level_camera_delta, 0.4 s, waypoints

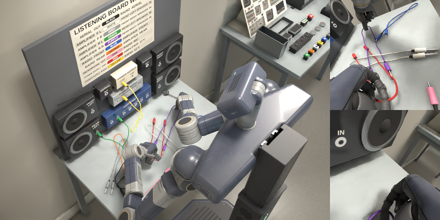R 97 1546 1238, -24 97 8, 34 0 94, 0, tips 18 36 105, 20 46 106, 7 45 63, -10 43 56, -22 42 51. L -27 1537 904, 17 98 -6, -32 -1 -95, 0, tips 18 -37 106, 20 -50 108, 6 -45 63, -10 -43 55, -22 -42 50. Base. Camera 1571, 2 79 62, 100 -2 0

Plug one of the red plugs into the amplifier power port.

R551504558t502514493i503487489m500500500r500500500l500500500 L479505434500500500501t501491495i500508494m500500499r500500500l501501501 B500500500
